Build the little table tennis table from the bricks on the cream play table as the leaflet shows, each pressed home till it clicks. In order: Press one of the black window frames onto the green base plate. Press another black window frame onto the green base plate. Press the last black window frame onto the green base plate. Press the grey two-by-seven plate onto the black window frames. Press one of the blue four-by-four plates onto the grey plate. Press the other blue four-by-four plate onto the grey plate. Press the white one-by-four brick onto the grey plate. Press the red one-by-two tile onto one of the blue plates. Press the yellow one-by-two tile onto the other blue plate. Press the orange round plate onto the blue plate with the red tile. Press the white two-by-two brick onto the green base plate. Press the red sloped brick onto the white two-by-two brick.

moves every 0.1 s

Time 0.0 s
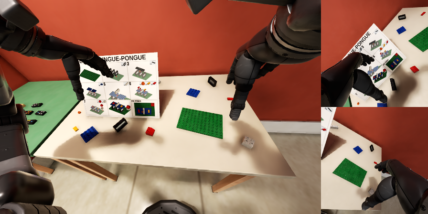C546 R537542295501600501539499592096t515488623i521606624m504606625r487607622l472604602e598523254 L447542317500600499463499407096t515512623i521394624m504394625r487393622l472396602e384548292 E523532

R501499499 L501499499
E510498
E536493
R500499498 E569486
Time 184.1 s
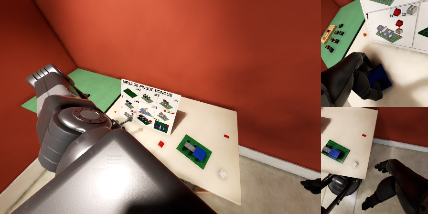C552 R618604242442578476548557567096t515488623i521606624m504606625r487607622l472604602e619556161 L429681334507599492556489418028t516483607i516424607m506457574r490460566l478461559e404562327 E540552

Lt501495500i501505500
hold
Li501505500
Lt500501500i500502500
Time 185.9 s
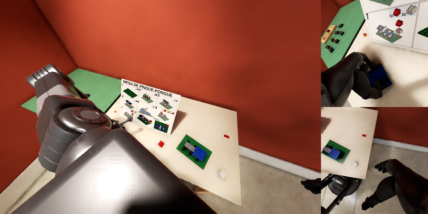C552 R618604242442578476548557567096t515488623i521606624m504606625r487607622l472604602e619556161 L429680334507599491556489418023t516481607i517428607m506456564r490459557l478459552e404562327 E540552

L500493501
L501493501t500491497r499499499l500499499
L500493500
L500494500
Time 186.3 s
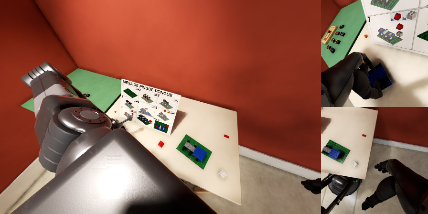C552 R618604242442578476548557567096t515488623i521606624m504606625r487607622l472604602e619556161 L429678334507599492556489418024t516480607i517428607m506455563r490458556l478458551e402560326 E540552

L500495500
L501496500
hold
hold
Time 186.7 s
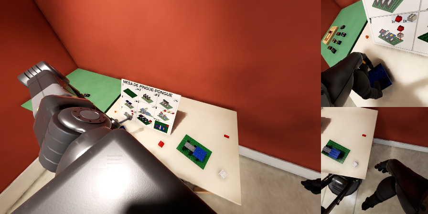C552 R618604242442578476548557567096t515488623i521606624m504606625r487607622l472604602e619556161 L429676334507599492556489418024t516480607i517428607m506455563r490458556l478458551e401559326 E540552

hold
L502495500
L503490500
L505484500
L507481499
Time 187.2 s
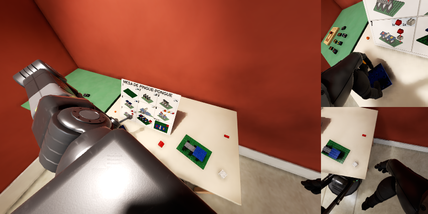C552 R618604242442578476548557567096t515488623i521606624m504606625r487607622l472604602e619556161 L430673334507599492556489418024t516480607i517428607m506455563r490458556l478458551e400557324 E540552

L512480498500502500500
L516482495500504500500
L522487491500506500500
L526491489500508500500
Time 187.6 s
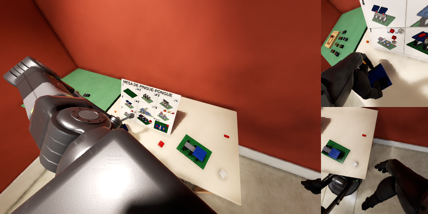C552 R618604242442578476548557567096t515488623i521606624m504606625r487607622l472604602e619556161 L434667332506599492553489416024t516480607i517428607m506455563r490458556l478458551e399554323 E540552

L528494489500510500500
L528494490500510500500
L528494490500509500500
L529494489500509500500
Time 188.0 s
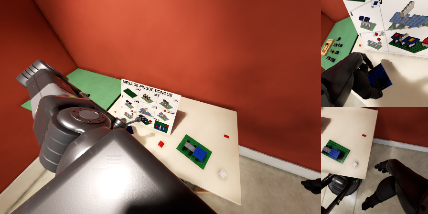C552 R618604242442578476548557567096t515488623i521606624m504606625r487607622l472604602e619556161 L447664327505599491540490409024t516480607i517428607m506455563r490458556l478458551e402558326 E540552

L529495489500510500500
L529496490499510500500
L528496489499509500500
L528496489500509500500
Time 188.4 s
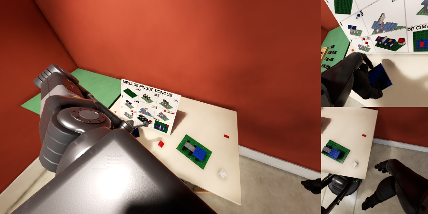C552 R618604242442578476548557567096t515488623i521606624m504606625r487607622l472604602e619556161 L458662323504599490527489404024t516480607i517428607m506455563r490458556l478458551e407565330 E540552

L527495489500509500500e517515511
L528494489500510500500e521515512
L528494489500510500500
L527494489500510500500
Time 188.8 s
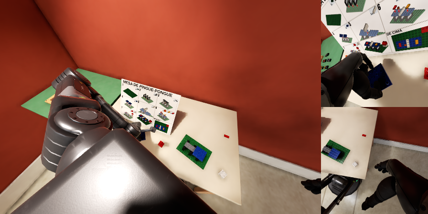C552 R618604242442578476548557567096t515488623i521606624m504606625r487607622l472604602e619556161 L469660318502599490514489402024t516480607i517428607m506455563r490458556l478458551e414571334 E540552

L527494489500509500500
L528494489500509500500
L529494488500510500500
L529494489500510500500
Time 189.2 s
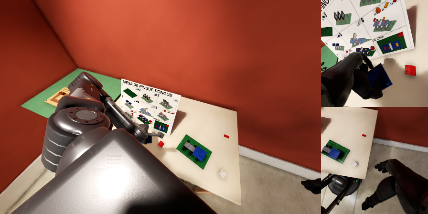C552 R618604242442578476548557567096t515488623i521606624m504606625r487607622l472604602e619556161 L480658313500599489501489401024t516480607i517428607m506455563r490458556l478458551e423578338 E540552

L528495490500509500500
L528496491500509500500e528512508
L528497493500510500500e528509508
L529498495500510500500e527508507
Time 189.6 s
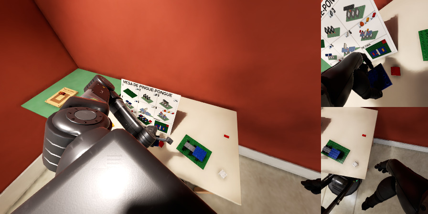C552 R618604242442578476548557567096t515488623i521606624m504606625r487607622l472604602e619556161 L491656310499599490488490401024t516480607i517428607m506455563r490458556l478458551e434583341 E540552

L530499497499510499500e525506506
L530499498499511499500
L529501500499511499500
L529502501500510499500
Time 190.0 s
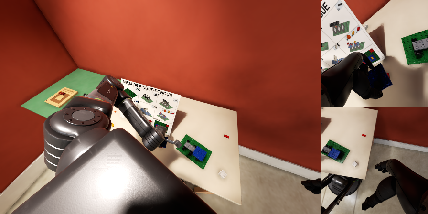C552 R618604242442578476548557567096t515488623i521606624m504606625r487607622l472604602e619556161 L503656309498599489473489404024t516480607i517428607m506455563r490458556l478458551e443585343 E540552

L529503501500510500500
L530502500500510500500
L530501500500510499500
L530501500500511499500e523497503
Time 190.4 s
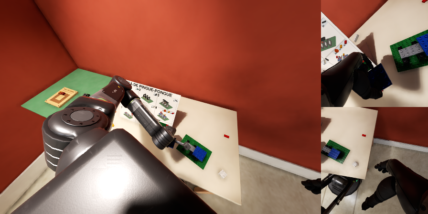C552 R618604242442578476548557567096t515488623i521606624m504606625r487607622l472604602e619556161 L514657309496599489462489408024t516480607i517428607m506455563r490458556l478458551e452586344 E540552

L530500501499511499500e523495503
L531500500499510499500e523496503
L530501500499510499500
L529501499500511499500
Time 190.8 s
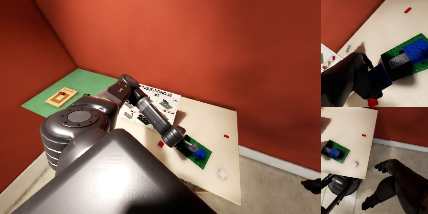C552 R618604242442578476548557567096t515488623i521606624m504606625r487607622l472604602e619556161 L528658309496599489447488416024t516480607i517428607m506455563r490458556l478458551e461585345 E540552

L528501499500511500500
L528502499500510499500
L524507498500507499500
L518511497
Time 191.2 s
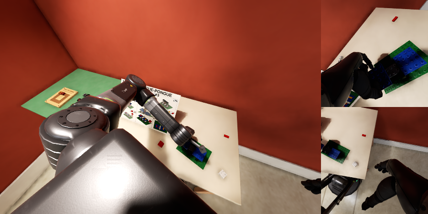C552 R618604242442578476548557567096t515488623i521606624m504606625r487607622l472604602e619556161 L539660308494599490436489424024t516480607i517428607m506455563r490458556l478458551e469585344 E540552

L511511497e514505496
L507508498
L503505499
hold
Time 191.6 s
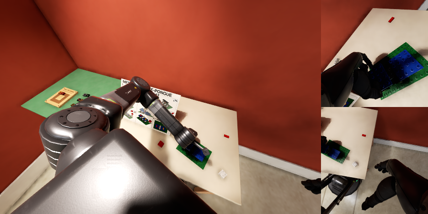C552 R618604242442578476548557567096t515488623i521606624m504606625r487607622l472604602e619556161 L543663307495599490436489424024t516480607i517428607m506455563r490458556l478458551e473587343 E540552

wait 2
L499499500
hold
L498498499
hold
L498499500
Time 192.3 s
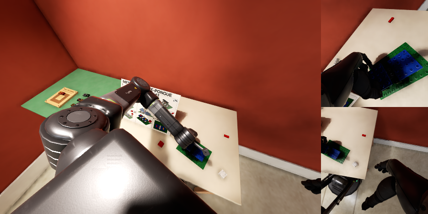C552 R618604242442578476548557567096t515488623i521606624m504606625r487607622l472604602e619556161 L543663307495599490436489424024t516480607i517428607m506455563r490458556l478458551e473587343 E540552

Lt499491497i502509498r500499500
hold
hold
hold
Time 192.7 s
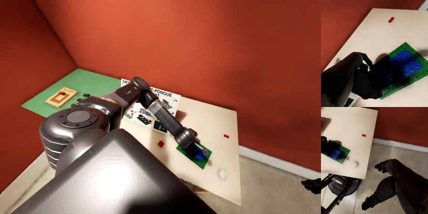C552 R618604242442578476548557567096t515488623i521606624m504606625r487607622l472604602e619556161 L543663307495599490436489424024t516480607i517428608m506455563r490457556l478458551e473587343 E540552

L499500500
L499502500
L499503500
L499504500
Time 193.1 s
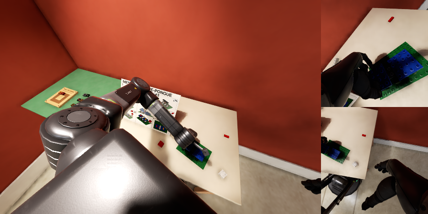C552 R618604242442578476548557567096t515488623i521606624m504606625r487607622l472604602e619556161 L543664307495599490436489424024t516480607i517428608m506455563r490457556l478458551e473587342 E540552

L499503500
L499503500
L499501500500501499500
hold
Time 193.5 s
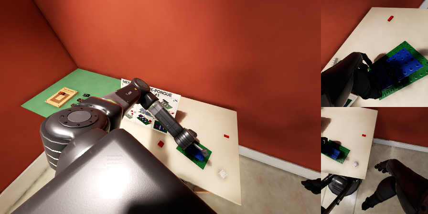C552 R618604242442578476548557567096t515488623i521606624m504606625r487607622l472604602e619556161 L543665307495599490436489424024t516480607i517428608m506455563r490457556l478458551e473588342 E540552

hold
hold
L499500501500499500500
hold
L500500500500499499500
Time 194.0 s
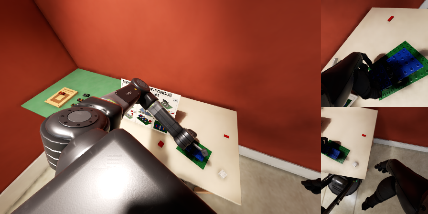C552 R618604242442578476548557567096t515488623i521606624m504606625r487607622l472604602e619556161 L543666307495599490436489424024t516480607i517428608m506455563r490457556l478458551e473588342 E540552

L500499500501498499500
L499500500
L499500500500498499500
L499501500
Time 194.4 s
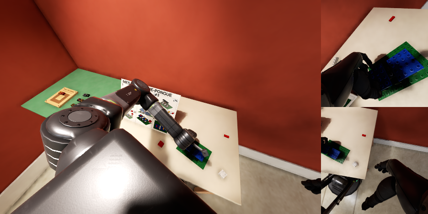C552 R618604242442578476548557567096t515488623i521606624m504606625r487607622l472604602e619556161 L543666307497599491437490423024t516480607i517428608m506455563r490457556l478458551e473589342 E540552

L499500501500499500500
L499500501501499500500
hold
Lt501491497
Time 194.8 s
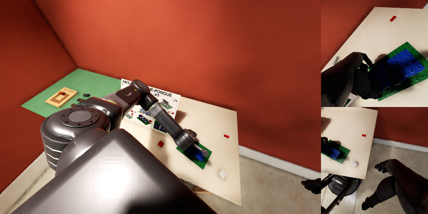C552 R618604242442578476548557567096t515488623i521606624m504606625r487607622l472604602e619556161 L543666307497600491438491422024t516480607i517428608m506455563r490457556l478458551e473589341 E540552

hold
hold
L499500500
L499501500
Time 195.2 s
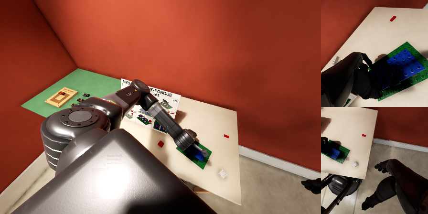C552 R618604242442578476548557567096t515488623i521606624m504606625r487607622l472604602e619556161 L543666307497600491438491422024t516480607i517428608m506455563r490457556l478458551e473590341 E540552

L499502499
L499503499
L499503500
L499503500
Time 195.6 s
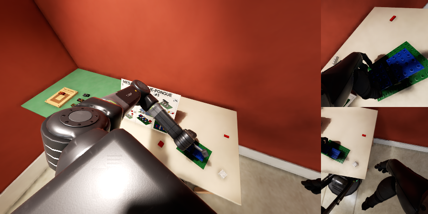C552 R618604242442578476548557567096t515488623i521606624m504606625r487607622l472604602e619556161 L543667307497600491438491422024t516480607i517428608m506455563r490457556l478458551e473590341 E540552

hold
L499502500
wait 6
L499501500t501496499i500505499
Lt500500501i500501500
Lt500501500i500499500
Lt499502500i500498500
L499500500t499503500i500497500
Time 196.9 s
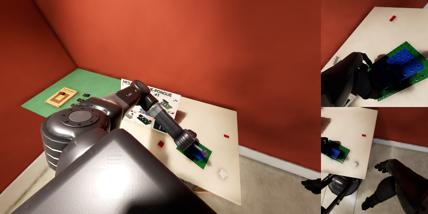C552 R618604242442578476548557567096t515488623i521606624m504606625r487607622l472604602e619556161 L543667307497600491438491422024t516481607i517427608m506455563r490457556l478458551e473590341 E540552

hold
L499498500
L499496501
L499493501t500501500
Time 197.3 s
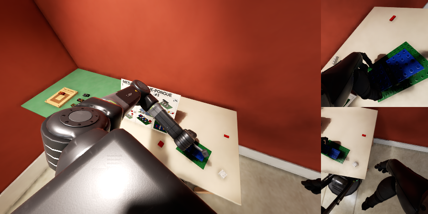C552 R618604242442578476548557567096t515488623i521606624m504606625r487607622l472604602e619556161 L543667307497600491438491422028t515483607i517425608m506455563r490457556l478458551e473590341 E540552

L499491501t501499500m500501504r500501502l500501501
L499493500i499500500m500500506r500500504l501502505
Li499500499m500500506r500501504l500501503
Lm500500506r501503504l501501505
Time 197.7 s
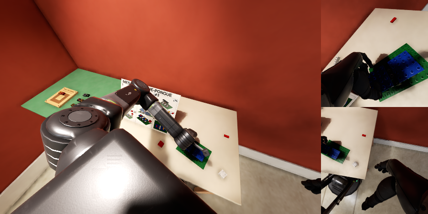C552 R618604242442578476548557567096t515488623i521606624m504606625r487607622l472604602e619556161 L543664307497600491438491422027t516482607i516425608m506456569r490458560l478460554e473589342 E540552

Lm500501505r500503504l501501504
hold
Lt501494499i500506500m500500502r500500504l500501503
L499499499t502489499i501511500r500499503
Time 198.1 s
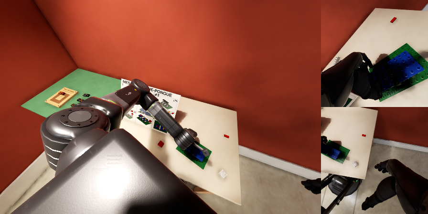C552 R618604242442578476548557567096t515488623i521606624m504606625r487607622l472604602e619556161 L543664307497600491438491422024t516481607i516426607m506457574r490461564l479461559e473589342 E540552

L499499498501500499500t502489499i502512500l500500501
L498499497502500499500t501493500i501505500
L498499497502500499500i500504500
L498499496502500499500t500500501i500501500
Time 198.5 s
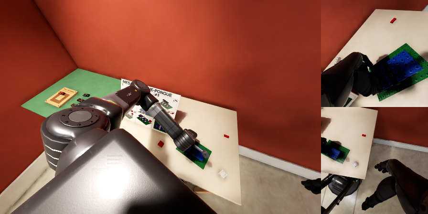C552 R618604242442578476548557567096t515488623i521606624m504606625r487607622l472604602e619556161 L543664306498600493438493422008t518470606i518436608m506456574r490460566l478461560e473590341 E540552

L498499496503500499500t500502499i501506498m500500499r500500499l501500499
L498499496503500499500t500501500i500502500m500500501r500500499l501500500
L498499496503500499500t500498499m500500501
L498500496502500499500t501492497i501505498m500500499r500500499l500500499
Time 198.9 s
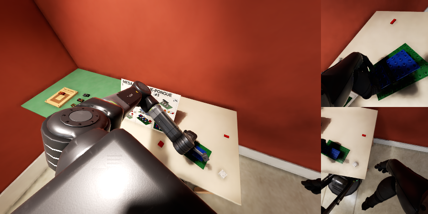C552 R618604242442578476548557567096t515488623i521606624m504606625r487607622l472604602e619556161 L543664305499600497438497422007t518471606i518440607m506457574r490460566l479461559e474591340 E540552

L498500496502500499500t500498500i500499500m499500500r500500501l499500500
L498500498t500498500i500501500r500500501l499500500
Lt499501502i499497502m500500501l500500501
Lt500501501
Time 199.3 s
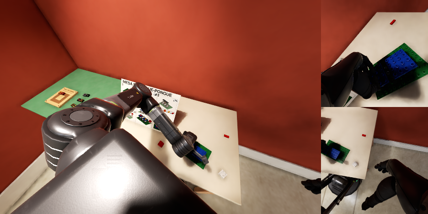C552 R618604242442578476548557567096t515488623i521606624m504606625r487607622l472604602e619556161 L542664304500600499438499422003t518466606i518440607m506457574r490460566l478461559e475592339 E540552

Ll501500500
L499499500i500499500
hold
hold
hold
hold
L499499500
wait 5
L498500500
L498501501
hold
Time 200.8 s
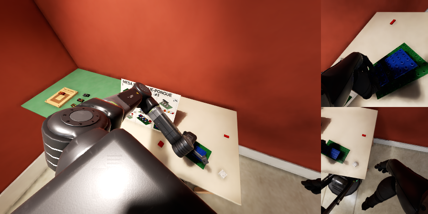C552 R618604242442578476548557567096t515488623i521606624m504606625r487607622l472604602e619556161 L542664304500600499438499422005t518467606i518439608m506457574r490460566l479461560e474592339 E540552

L499501501
hold
L499500500
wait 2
L499501500
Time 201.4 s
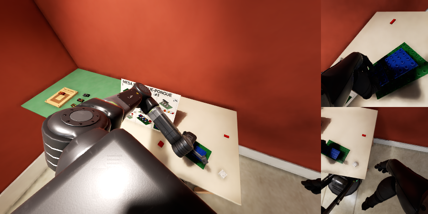C552 R618604242442578476548557567096t515488623i521606624m504606625r487607622l472604602e619556161 L542665304500600499438499422005t518467606i518439608m506457574r490460566l479461560e474593339 E540552

L499504500
L499506500
L499506500
L498508500
